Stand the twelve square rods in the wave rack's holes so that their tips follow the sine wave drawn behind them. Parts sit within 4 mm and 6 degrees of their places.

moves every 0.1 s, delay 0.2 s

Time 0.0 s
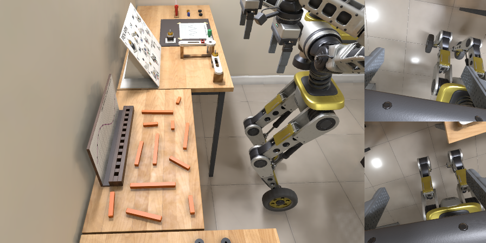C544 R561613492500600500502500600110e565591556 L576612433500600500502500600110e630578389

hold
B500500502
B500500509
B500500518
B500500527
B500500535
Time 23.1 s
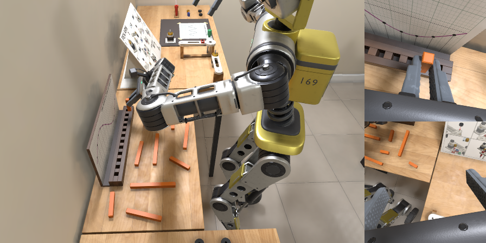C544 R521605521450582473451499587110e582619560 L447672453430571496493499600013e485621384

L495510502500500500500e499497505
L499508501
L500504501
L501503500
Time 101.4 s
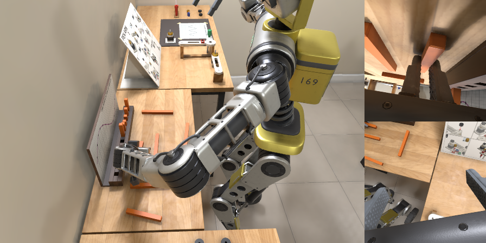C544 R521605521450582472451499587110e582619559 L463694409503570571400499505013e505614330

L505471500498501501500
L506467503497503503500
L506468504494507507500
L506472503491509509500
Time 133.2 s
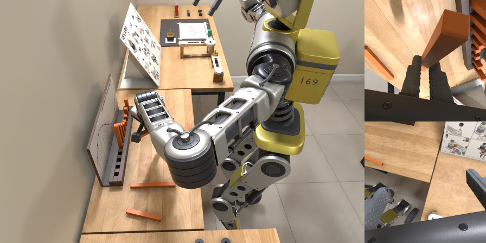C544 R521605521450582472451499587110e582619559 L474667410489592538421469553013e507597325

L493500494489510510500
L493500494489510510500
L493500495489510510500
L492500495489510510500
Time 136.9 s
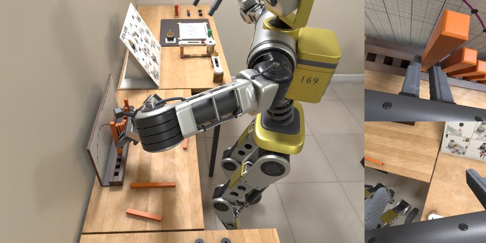C544 R521605521450582472451499587110e580620559 L447676402436577497495500600013e492597343

L501505500
L501506500
L500507499
L500507499
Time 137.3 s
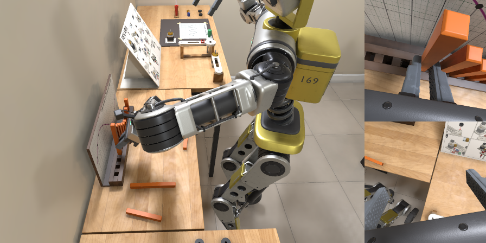C544 R521605521450582472451499587110e580620559 L447678402436577497495500600013e492598343

L500506500
L500505500
L500503500
L500502500
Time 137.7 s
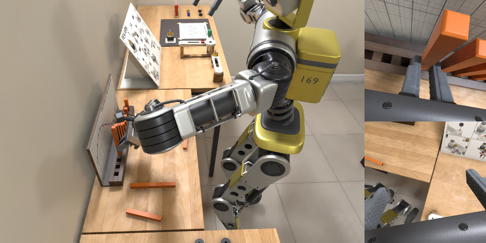C544 R521605521450582472451499587110e580620559 L447681402436577497495500600013e491599344

hold
hold
hold
L500500500500500500514
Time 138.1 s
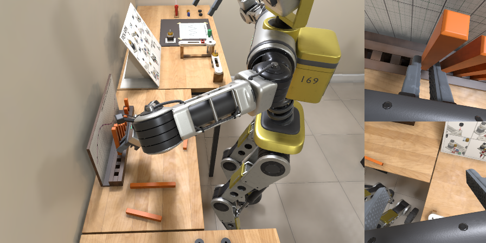C544 R521605521450582472451499587110e580620559 L447682402436577497495500600013e491600344

L500500500500500500508
hold
hold
hold
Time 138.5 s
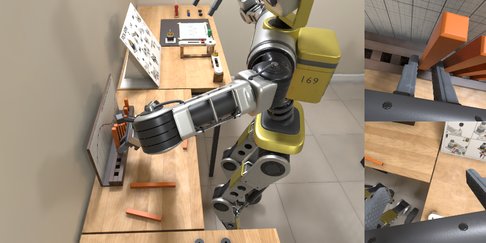C544 R521605521450582472451499587110e580620559 L447682402436577497495500600021e491600344

hold
L503496501
L508491501
L512485501
L516483501501500499513
L520484503504497495500
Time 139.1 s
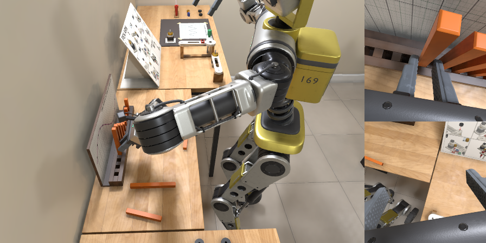C544 R521605521450582472451499587110e580620559 L450679402436577497495500600021e492598343

L522487504507493492500
L522490506509490490500
L521494506510490489500
L520495507511490489500
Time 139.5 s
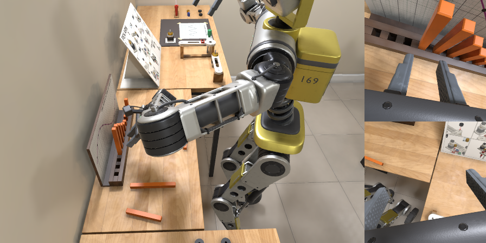C544 R521605521450582472451499587110e580620559 L459673404444583499486491599034e494596339

L520496508511490489500
L520497509510491489500
L520499509510491489500
L519499509510490489500e504498495
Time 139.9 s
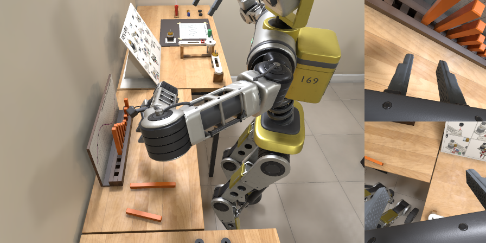C544 R521605521450582472451499587110e580620559 L468671407458591506469480593034e496595337

L519500509511490488500
L518501510511491489500
L518501510510491489500
L518503510510491489500
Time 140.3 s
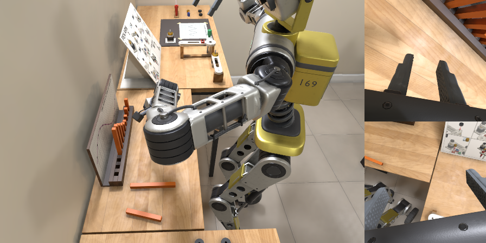C544 R521604521450582472451499587110e580620559 L476671411472595516452472583034e498596334

L518502510510490489500
L518502510510490489500
L517502510511491489500
L517503511511491489500
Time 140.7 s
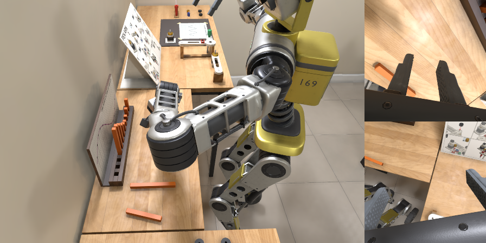C544 R521605521450582472451499587110e580620559 L484672416484595527436469570034e500598332

L517504511511490489500e504504495
L516504511510490489500
L515503511510491489500
L515504511511491489500
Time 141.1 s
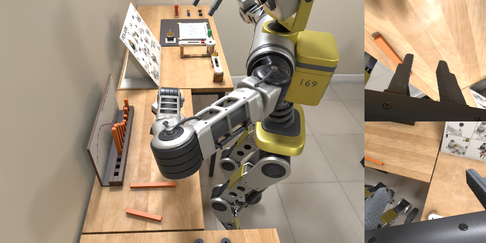C544 R521605521450582472451499587110e580620559 L491673421495591541421471555034e502600330

L515504510511491489500
L515504510510490489500
L514505510510490489500
L513506510511491489500
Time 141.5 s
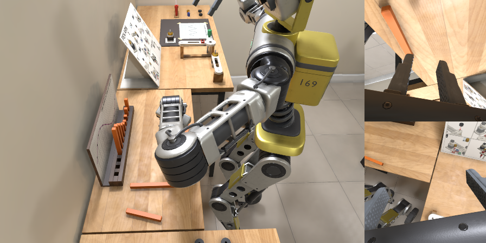C544 R521605521450582472451499587110e580620559 L497675425502584555410477538034e504604328

L512507510511491489500
L512508510510490489500
L512509510510490489500
L510509508509492490500
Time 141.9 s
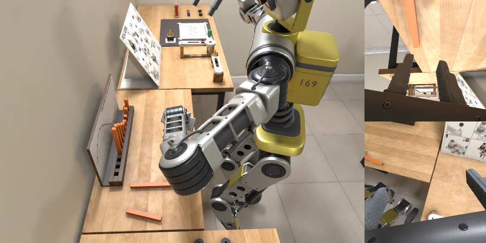C544 R521605521450582472451499587110e580620559 L503678430506573568403488522034e506609327

L507508507508493492500e502507502
L505509505506494494500
L504510504504496496500
L503510503502498498500
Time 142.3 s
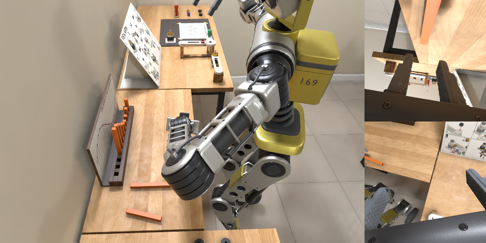C544 R521604521450582472451499587110e580620559 L506681433507563577400499510034e507613327

L501508502
L501506500
L500504500
hold
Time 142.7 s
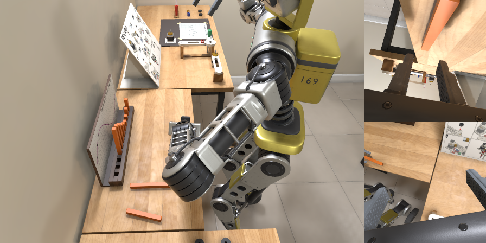C544 R521605521450582472451499587110e580620559 L507685434506562578400500508034e507616328

hold
hold
L500504500
L500509501
L501511502
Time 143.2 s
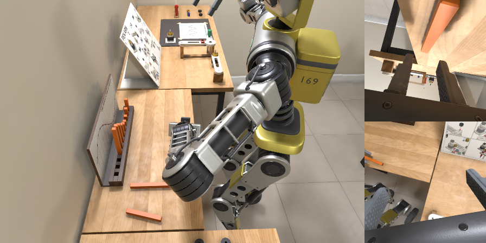C544 R521605521450582472451499587110e580620559 L507686434506562578400500508034e507616328

L501511502
L500511501
L500510501501500500500
L500507500
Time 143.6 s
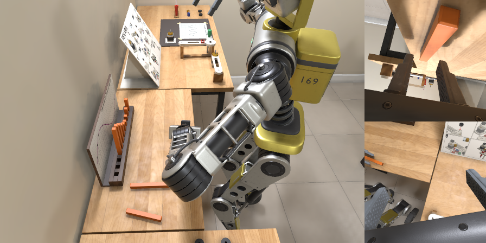C544 R521605521450582472451499587110e580620559 L507691435506562578400500508034e506619330

L499505500
hold
L500502500
hold
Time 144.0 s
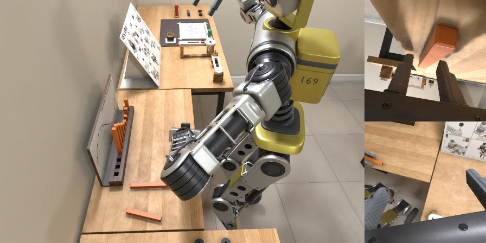C544 R521605521450582472451499587110e580620559 L507694435506561579400500508034e505620331

hold
hold
L500500500500500500466
hold
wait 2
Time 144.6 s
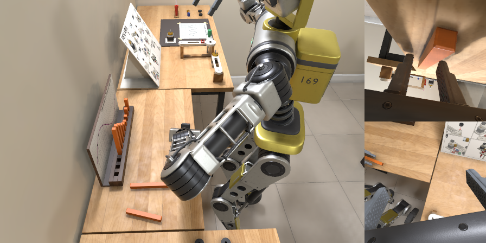C544 R521605521450582472451499587110e580620559 L507694435506561579400500508021e506620331

hold
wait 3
L500491500
L499481499499501500500
L496472496498501501500
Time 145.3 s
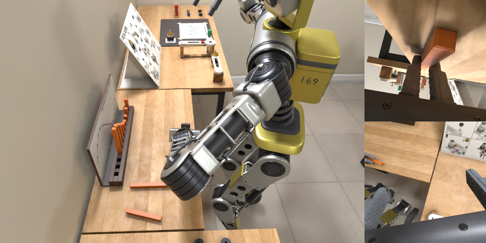C544 R521605521450582472451499587110e580620559 L507692435506561579400500508013e506620331

L494468494497503503500
L491468490495506506500e501472491
L488470487492508509500
L486475485490509510500
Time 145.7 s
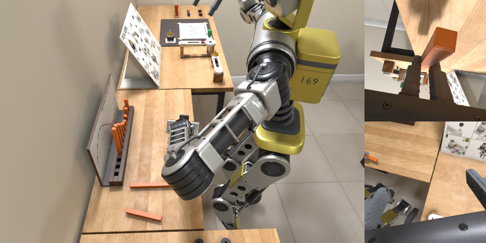C544 R521605521450582472451499587110e580620559 L504679432507565575401496513013e507610327

L484480484490510511500
L482485483490510511500
L482489483489510510500
L483492483489510510500
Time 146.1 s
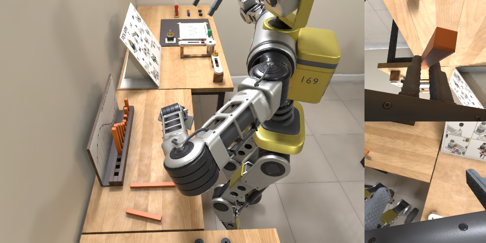C544 R521605521450582472451499587110e580620559 L498670425505577564406483529013e509602324

L483494483490510511500
L483495482490509511500
L483496482490509511500
L483497482490510511500e499492500
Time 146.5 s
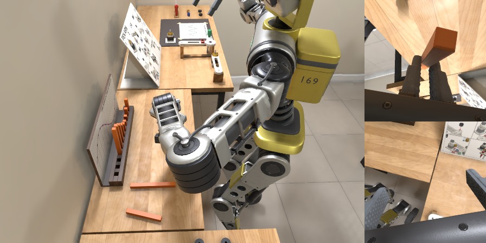C544 R521605521450582472451499587110e580620559 L490667417501587550414475545013e509599323

L483498483490510511500
L484499484490509511500
L484500484489509510500
L484499484489510510500
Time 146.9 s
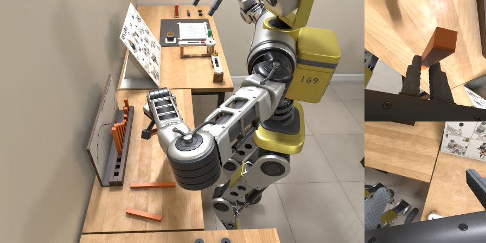C544 R521605521450582472451499587110e580620559 L483666410493593537427470561013e509597323

L483499485490510511500
L483500485490510511500
L484501485490509511500
L484501486490509511500
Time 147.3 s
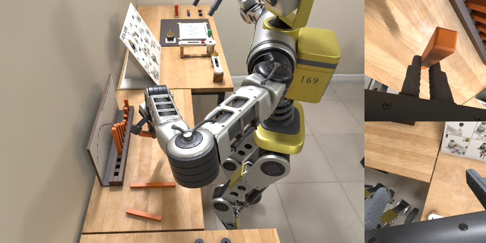C544 R521605521450582472451499587110e580620559 L476666403482596524442470576013e509596323

L485500487490510511500
L485500489490510511500
L485500489490509511500
L485500489489509511500
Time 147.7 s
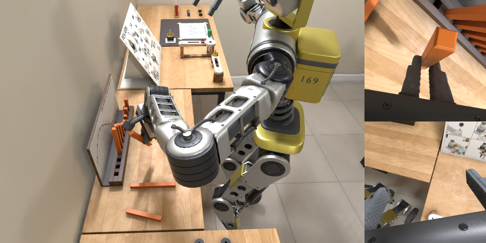C544 R521605521450582472451499587110e580620559 L470666397469594513459475587013e508595324

L486501490489510510500e497497503
L486501491490510510500
L485500491490509511500
L485500491490509511500
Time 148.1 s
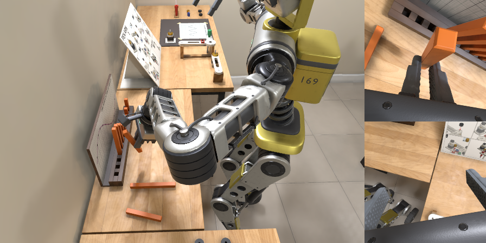C544 R521605521450582472451499587110e580620559 L463667392456590504476484596013e507595325

L486500492490510511500
L487500494491509510500
L488501495493507508500
L486503495496504505500
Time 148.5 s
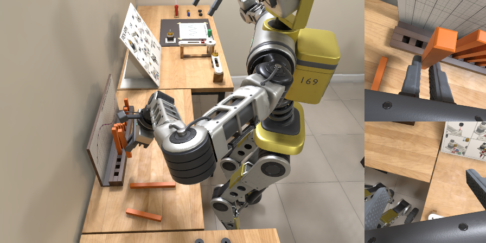C544 R521605521450582472451499587110e580620559 L457667389443582498491496600013e507596325

L484505496498502502500
L485507497
L487509498
L491510499
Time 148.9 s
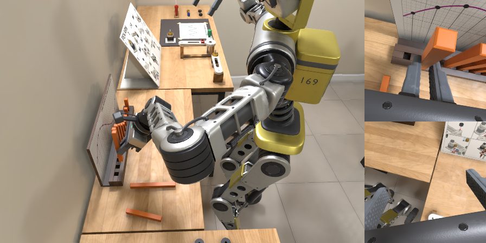C544 R521605521450582472451499587110e580620559 L451669387439579497495500600013e506596326

L495510500
L498508500
L499506500
L500505500
